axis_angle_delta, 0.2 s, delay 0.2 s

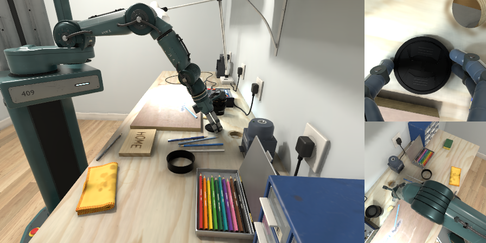R 427 499 17, 27 36 -89, 87 -49 7, 65, tips 0 -44 122, 10 34 123, -10 38 123. Camera 892 -67 381, -69 59 -43, 65 76 0

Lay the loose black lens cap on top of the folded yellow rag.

position: -0.1 -0.3 1.6; rotation: 0.01 -0.97 -0.24 0.1; gripper: 6.3; thumb: 0.0 0.0 0.0; index: 0.0 0.1 0.0; middle: 0.0 -0.2 0.0
